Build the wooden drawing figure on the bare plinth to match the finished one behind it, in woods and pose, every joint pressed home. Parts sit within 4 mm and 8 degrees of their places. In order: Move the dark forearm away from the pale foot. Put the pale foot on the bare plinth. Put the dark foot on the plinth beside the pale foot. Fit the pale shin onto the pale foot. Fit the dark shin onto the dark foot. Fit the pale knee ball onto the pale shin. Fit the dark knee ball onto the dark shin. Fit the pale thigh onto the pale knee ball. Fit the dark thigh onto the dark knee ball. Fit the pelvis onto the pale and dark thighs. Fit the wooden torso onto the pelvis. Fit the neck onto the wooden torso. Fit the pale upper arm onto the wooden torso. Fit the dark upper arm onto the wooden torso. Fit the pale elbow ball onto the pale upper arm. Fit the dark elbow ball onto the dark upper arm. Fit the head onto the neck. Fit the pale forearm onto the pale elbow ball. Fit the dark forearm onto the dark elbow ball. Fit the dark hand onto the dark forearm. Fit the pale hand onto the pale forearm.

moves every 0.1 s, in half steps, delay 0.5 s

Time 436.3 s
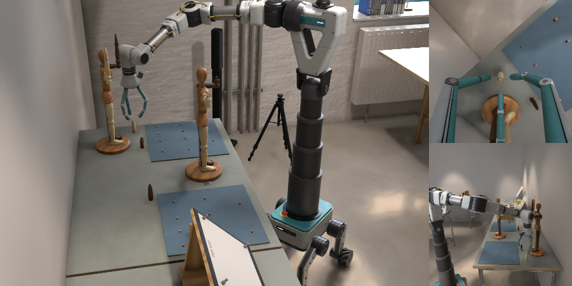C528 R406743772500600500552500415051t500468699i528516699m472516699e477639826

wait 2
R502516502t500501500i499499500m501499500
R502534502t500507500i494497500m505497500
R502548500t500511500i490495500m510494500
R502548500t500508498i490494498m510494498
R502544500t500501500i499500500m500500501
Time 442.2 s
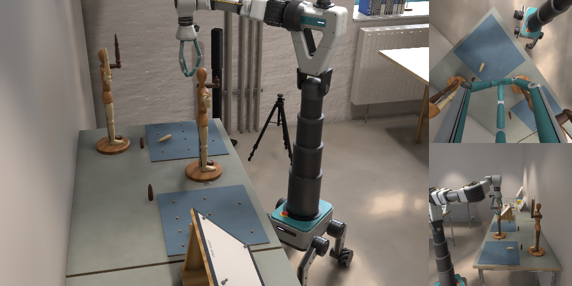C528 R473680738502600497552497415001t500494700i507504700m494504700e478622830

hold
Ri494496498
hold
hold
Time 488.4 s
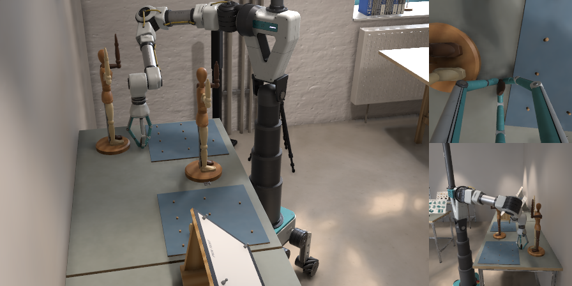C528 R420761735500600499598500479011t500488698i511507699m490505699e428642814

R502472500502496500500
R502448500502490500500
R502428500502480500500
R504428501502470500500
R504442501502472500500
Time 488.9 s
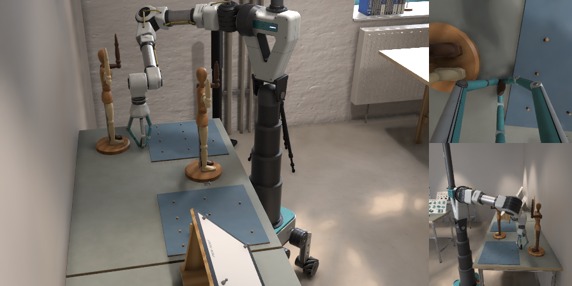C528 R420761735500600499598500479011t500488698i511507699m490505699e428642814

R504460501502480500500t500510497m516493493
R502478500
R502488500500496500500
hold
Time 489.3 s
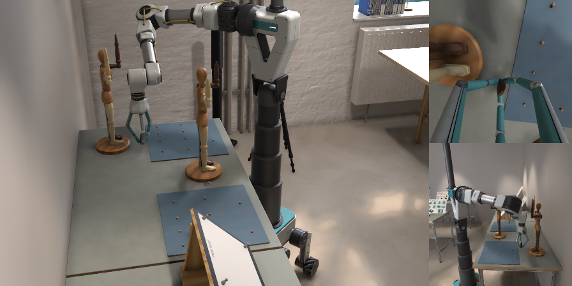C528 R420755735500600500599500484011t500488698i511507699m490505699e428640816

hold
hold
B500501499
B500506495
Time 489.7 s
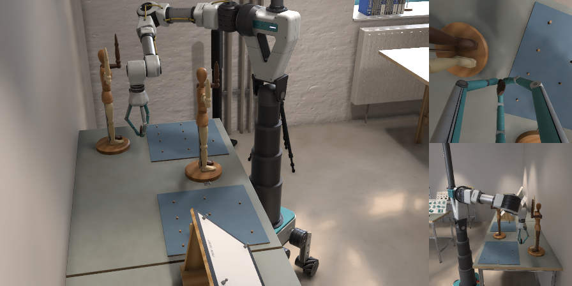C528 R421747735500600501600500498011t500488699i511506699m491506699e429638818

B499512490
B499518486
B499524481
B499530476
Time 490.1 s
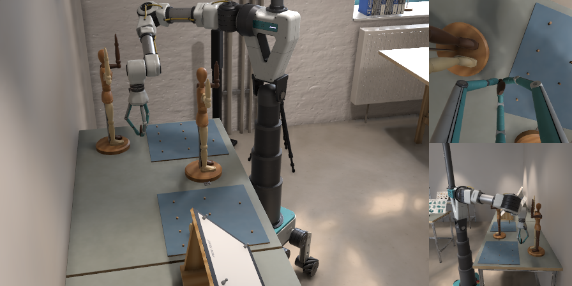C528 R420747735500600501600500498011t500488699i511506699m491506699e429638819

B498536471
B498541466
B498546462
B499550459
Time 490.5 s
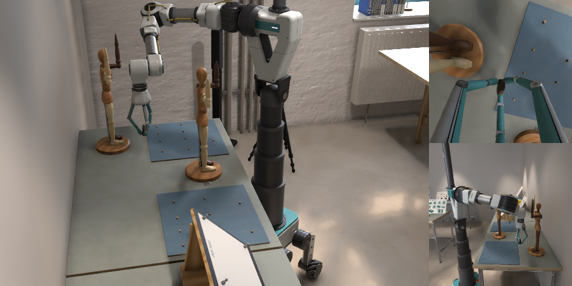C528 R424747737501600500600499495011t500488699i511506699m491506699e434638819

B499554455
B498558452
B498562449
B499565447
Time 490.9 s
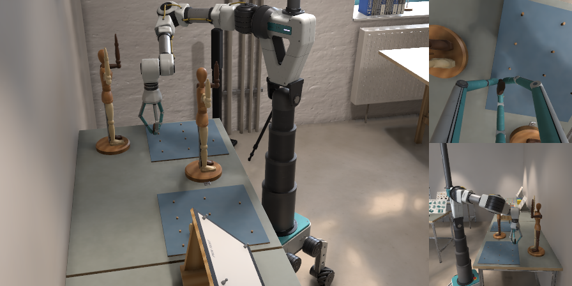C528 R438747740501600501599500484011t500488699i511506699m491506699e459638821

Ri483491493m515494495 B499568445
B498570443
B499571441
Rm516493494 B499572441
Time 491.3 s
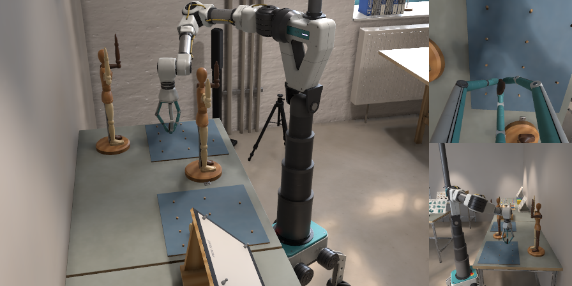C528 R454747742501600500596499472011t500488699i511506699m491506699e481638820

B499573440
B499573440
B499572441
B499570442
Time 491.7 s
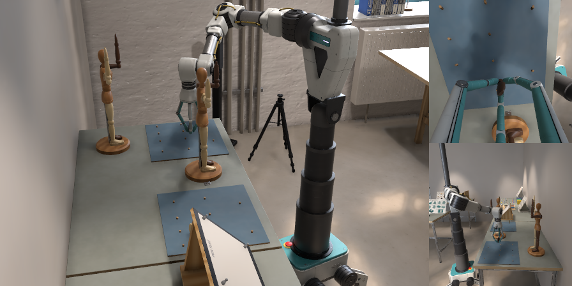C528 R480747740501600500589500453011t500488699i511506699m490506699e525638811

B499569443
B499567445
B499565447
B499561450
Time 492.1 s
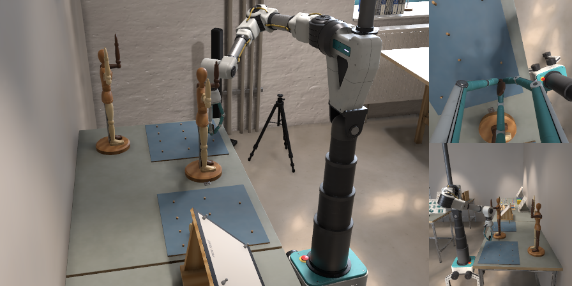C528 R500747736501600500580500440011t500488699i511506699m490506699e551638801

B498558453
B498553456
B499549459
B499544463
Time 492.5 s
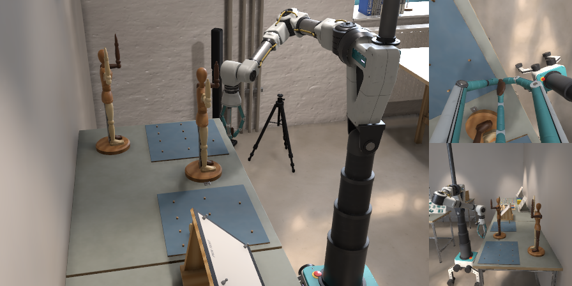C528 R523747726501600500567500426011t500488699i511506699m490506699e590638777

B498540468
B498534473
B499528477
B499522481
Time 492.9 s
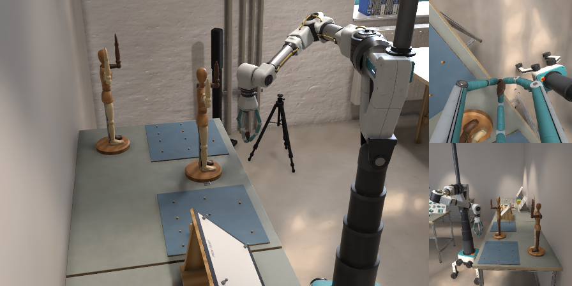C528 R538746717501600500556500417011t500488699i511506699m490506699e611638758

B499517486
B499511491
hold
hold
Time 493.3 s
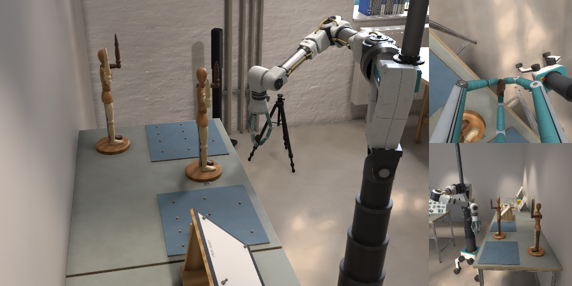C528 R546746710501600500549500413011t500488699i511506699m490506699e621638747

hold
hold
Rt501509497i482491492
hold
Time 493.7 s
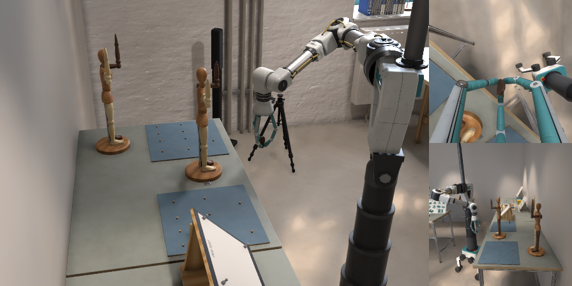C528 R549747707501600500546500411011t500488699i511506699m490506699e628638740

hold
hold
hold
hold
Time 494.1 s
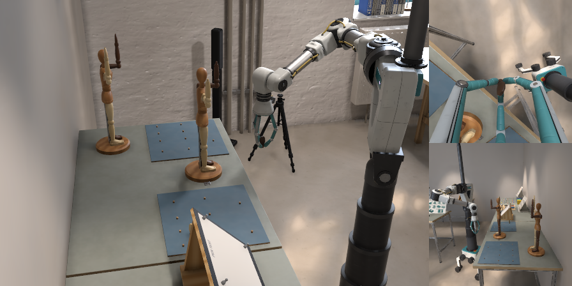C528 R549747708501600500546499411011t500488699i511506699m490506699e627638740

R502472498500502500500
R502444498500508500500
R500410498500520502500
R497390496500532502500
R494380499500540500500
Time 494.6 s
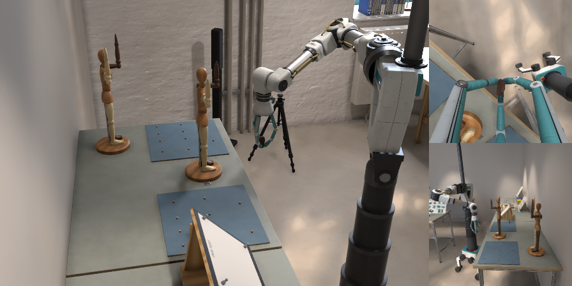C528 R549747707501600500546500411011t500488699i510507699m490506699e627638740

R489378498500544500500
R486382501500546500500
R484386499500548500500
R482392500500548500500
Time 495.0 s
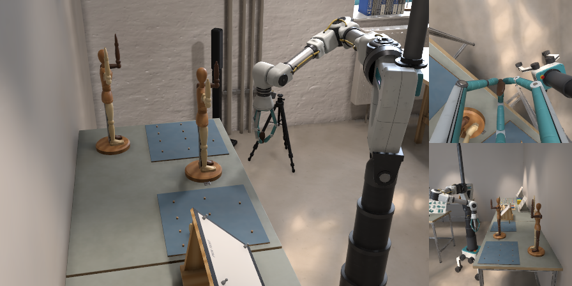C528 R549737708500600500540500408011t500488699i510507699m490506699e631636740

R477396499500548500500e485474497
R473398499500546500500e479468496
R471400498500546502500e474468495
R469402496500546502500e470472494
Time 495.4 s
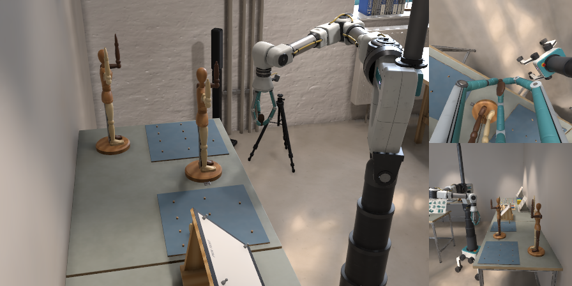C528 R547719708499600500518500402011t500488699i510507699m490506699e632633741

R467404497500548500500
R460406494500548500500
R458408492500548500500
R453410491500546502500i483490492m517492493
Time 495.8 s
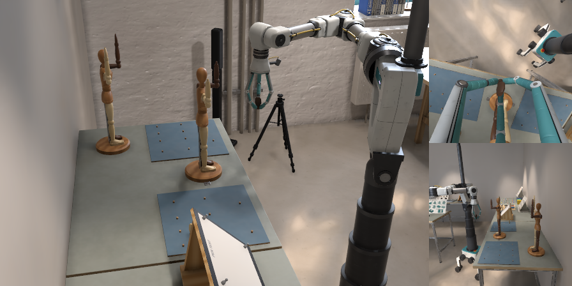C528 R543701709499600500489500401011t500488699i510507699m490506699e630629740

R451410490498546502500
R449410488498546502500
R444412485498546502500
R439412480500546502500
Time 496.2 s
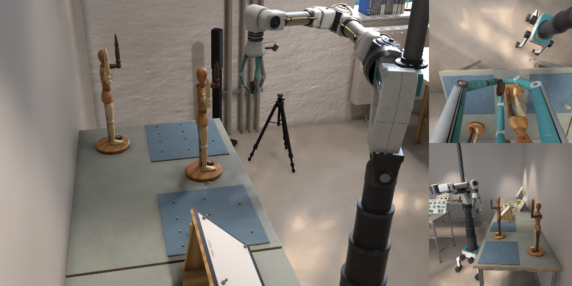C528 R536683708498600501458500409011t500488699i510507699m490506699e621622739

R434414477500548502500e438450466
R429414474500548502500
R424418469499546504500
R426432466499540504500
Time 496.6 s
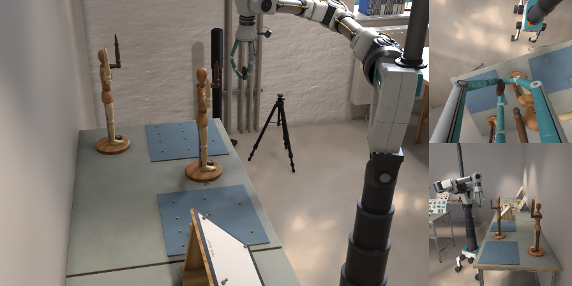C528 R528670708498600501437499422011t500488699i510506699m490506699e614618736

R434452467500532502500
R452480473500524502500
R470502482500514502500
R488510490500508502500
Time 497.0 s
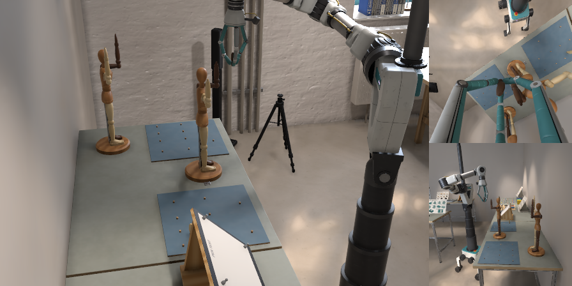C528 R517655705497600501418498443011t500488699i510506699m490506699e602609730

hold
R502502498
hold
hold
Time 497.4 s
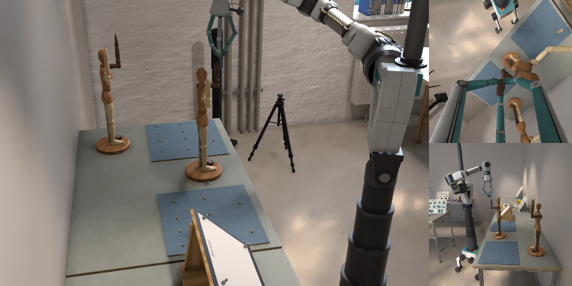C528 R504646700496600501408497461011t500488699i510506699m490506699e591603722

hold
hold
hold
R503498493
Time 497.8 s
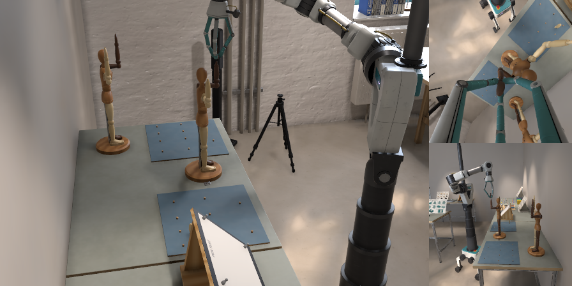C528 R502648699496600501407496464011t500488699i510506699m490506699e590604722

hold
hold
R503496495
hold
hold
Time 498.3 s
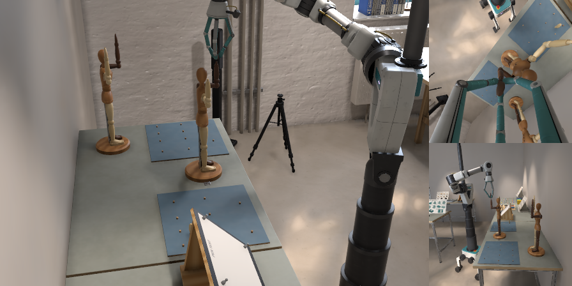C528 R502648699496600501407496464011t500488699i510506699m490506699e590604722

R503498495
R503502495505502503500
R503508493507502503500
R503510495i484490493m517493493
R503512495
R502512498
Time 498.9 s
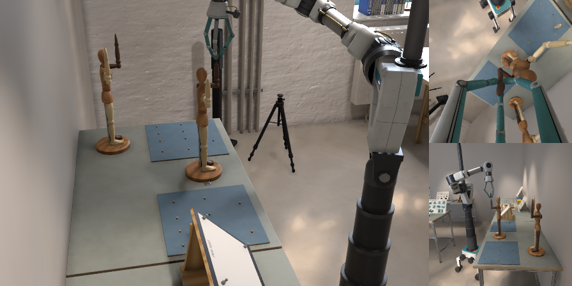C528 R502648699496600501407496464011t500488699i510506699m490506699e590604722

R502512498
R502510498
R503512495
R503512495
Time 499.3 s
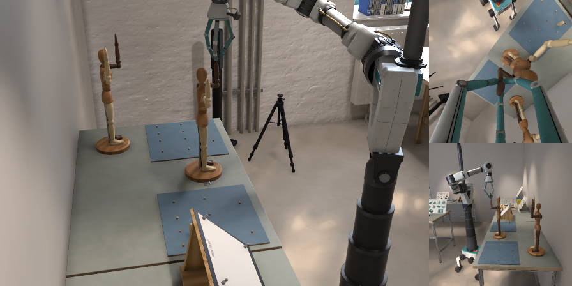C528 R502649698495600504406496465011t500488699i510506699m490506699e590604722

R503512495
R504516497
R502496498
hold
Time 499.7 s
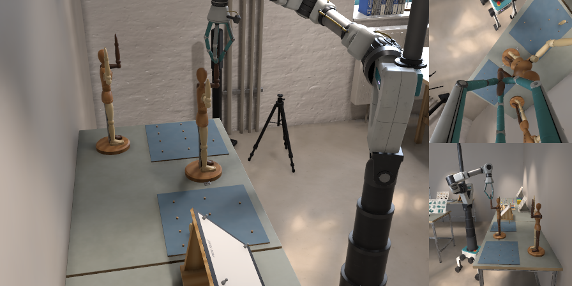C528 R502652698495600504406496465011t500488699i511506699m491506699e590605723

hold
hold
hold
hold
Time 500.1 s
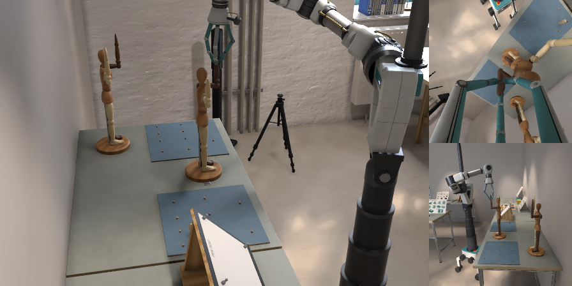C528 R503653698494600504406496465011t500488698i511506699m491506699e590606723

Rt500504499i491495497m508496497
R503496495t500499500i500500501m500500501
Ri501500500m499501500
Rt500499500i501501500m499501500
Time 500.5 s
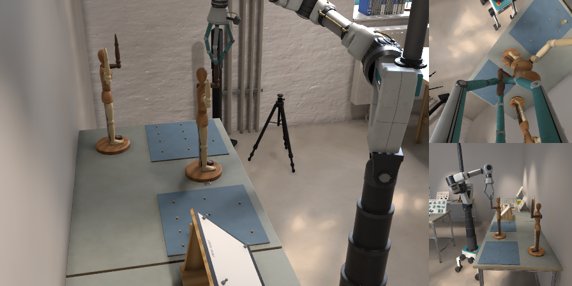C528 R502653698495600504406496465011t500488698i511506699m491506699e590606723

Rt500498500i502501499m499501499
Rt500497500m498501500
Rt500493500i506503500m492504500
Rm493504500
Rt500495501
Ri502501500
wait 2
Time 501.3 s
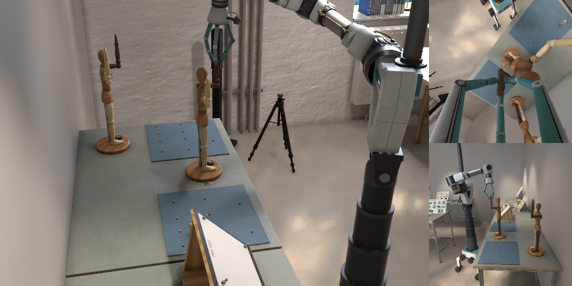C528 R502652698495600504406496465019t500484699i514508699m487508699e590606723

hold
hold
R503488493
R502472489
R500460471500498500500
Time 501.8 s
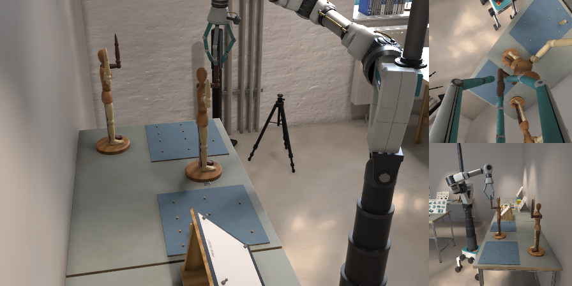C528 R502652698495600504406496465032t500477700i519511699m481511699e590606723

R497458444500496500500
R491464414500494500500
R487472388500492500500e457474458
R484480373500492498500e453474450
R485488366500490498500e450478447
R485496364500490498500e448482443
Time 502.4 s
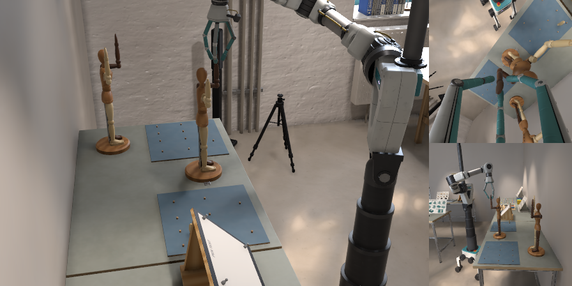C528 R502649697495600504406496465032t500477700i519511699m481511699e589604722

R485502364500490498500
R485508364500490498500
R485514364498488498500
R483522367498488500500e450498433
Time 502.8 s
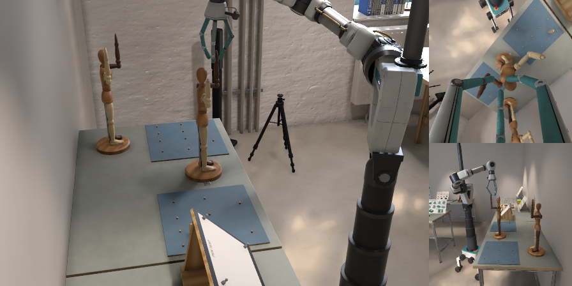C528 R500644680495600504408497461032t500477700i519511699m481511699e583600715

R481526369498488500500
R482532371500488500500
R482540373500488498500
R482548373500488498500
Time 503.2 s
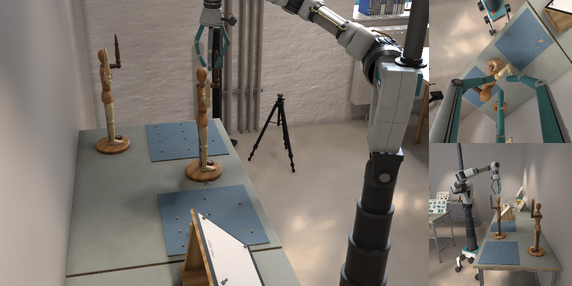C528 R497645657496600504410498456032t500477700i520511699m481512699e573597704

R483556377498488498500e456522423
R484564383498488500500
R484572389498488500500
R485580395498488500500
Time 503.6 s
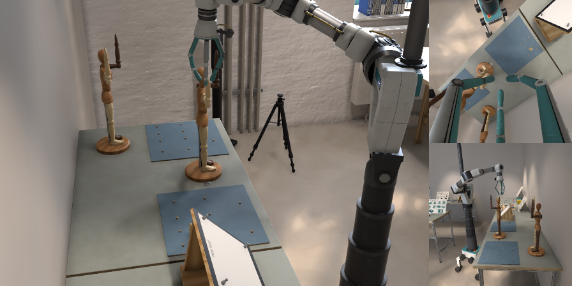C528 R493649635496600503414499449032t500477700i520511699m481512699e563596691

R484588401498488500500
R486596409498488500500e470550435
R487602417500488500500
R489608425500486500500
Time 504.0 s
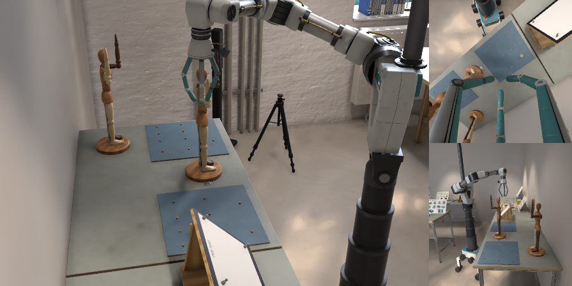C528 R489659614498600503418500443032t500477700i520511699m481512699e555600677

R490616433498488500500
R490620443498488500500e485566454
R492624451498488500500
R494624458498488500500
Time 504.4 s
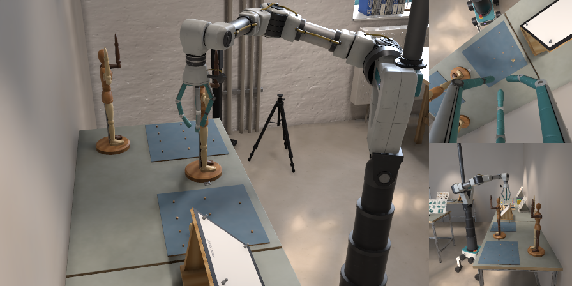C528 R486674597498600502422500437032t500477700i520511699m481512699e548608664

R497628466498490500500
R499628474498490500500
R498632480500490500500e502576469
R499628484500490500500e503570465
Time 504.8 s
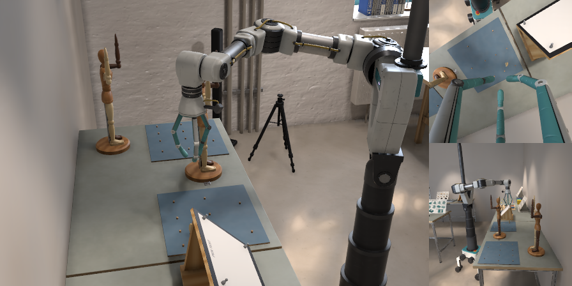C528 R483694585499600501427500432032t500477700i520511699m481512699e544619654

R500624488500492500500
R501608494500494500500
R504586497
R502556500
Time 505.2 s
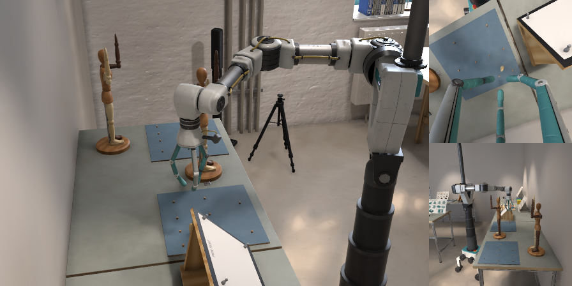C528 R482719579500600500432500427032t500477700i520511699m481512699e543635646

R504528497
hold
hold
hold
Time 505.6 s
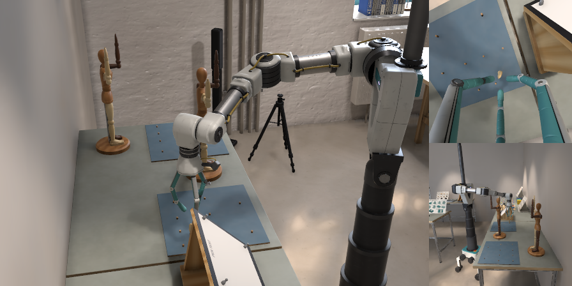C528 R482738577501600500435501424032t500477700i520511699m481512699e544644642

hold
R502498498
R502508498t500501500i499500500m501499500
R502528500498500502500
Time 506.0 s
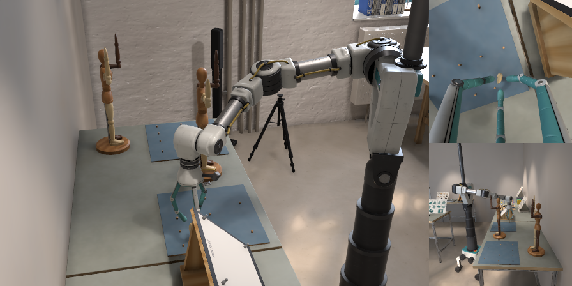C528 R482745577500600500436501423032t500477700i520511699m481512699e544648641

R502544500
R500550502
R500546500
R502542500e504522479
R502536498
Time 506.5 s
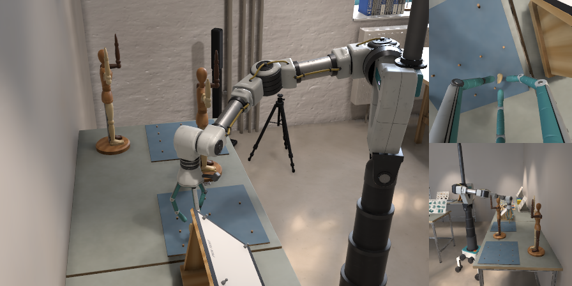C528 R482747577500600500436500423031t500478700i519511699m481511699e544649640

R502528500
R502520498
hold
hold
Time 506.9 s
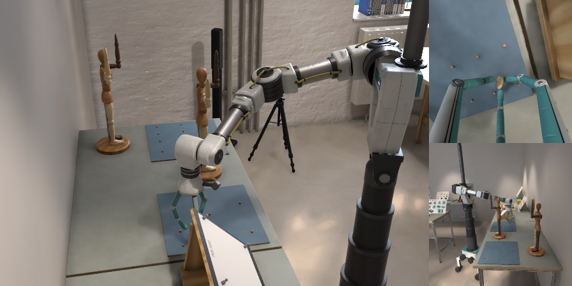C528 R481756577500600500436499423030t500478700i519511699m482511699e546654639

hold
hold
hold
R502498500
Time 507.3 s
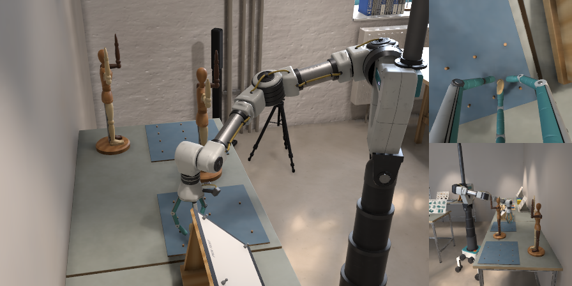C528 R481760577500600500436499423030t500478700i519511699m482511699e546656637

R502498502
hold
hold
R502498500
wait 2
Rt500506500i496498500m504498500
hold
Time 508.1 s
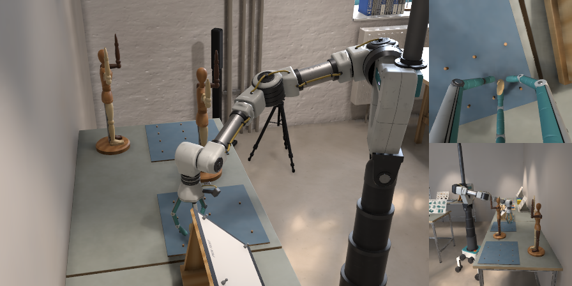C528 R481760578499600500436499423030t500478700i519511699m482511699e546656637

Rt500506500i496498500m504498500
Rt500506500i496497500m504498500
Rt500506500i496497500m504498500
Rt500506500i496497500m504497500
Rt500501500i499500500m500499500
Rt500505497i493496497m506496497
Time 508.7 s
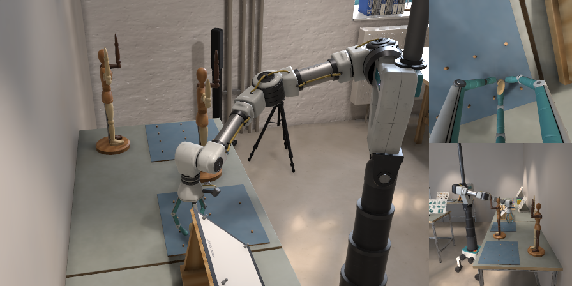C528 R481760578499600500436499423022t500483700i516509699m484509699e546656637

Rt500510496i487493495m512493495
Rt500513495i484490493m516492493
hold
Rt500511496m515493494
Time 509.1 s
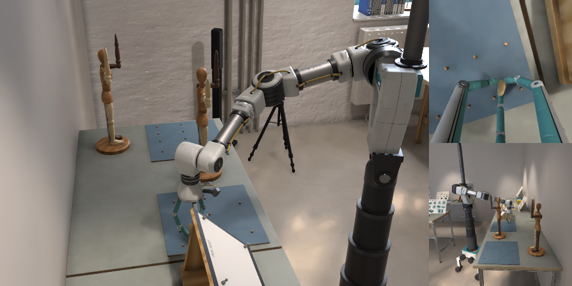C528 R481760578499600500436499423013t500489700i513507700m488507700e546656637

hold
hold
R502474500
R503446504500502500500
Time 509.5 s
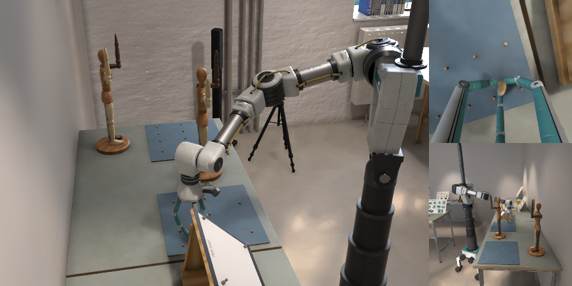C528 R481760578499600500436499423011t500491699i512507699m489506699e546656637

R503414514500506500500
R503394526500508500500e486438552
R504380538500512500500i484490493m515494495e488426564
R503376546500514498500e493422565
